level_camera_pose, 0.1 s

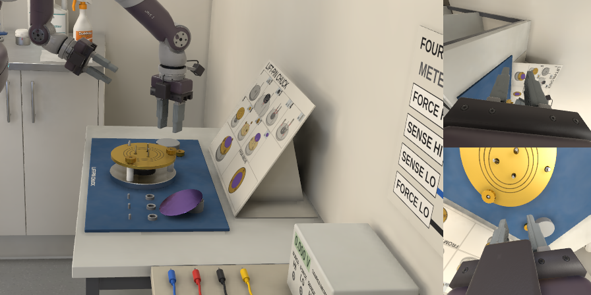R -90 522 1528, 0 100 0, -84 0 54, 36. L -287 481 1824, 89 45 -8, 45 -89 -3, 30. Base. Camera 642, 3 35 94, 100 -8 0
R478630632500600500416500554036 L428620706589545492545411497030 B500500500

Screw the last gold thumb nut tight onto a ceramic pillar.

R478631633500600500416500554036 L428620707589545492545411497030 B499537500
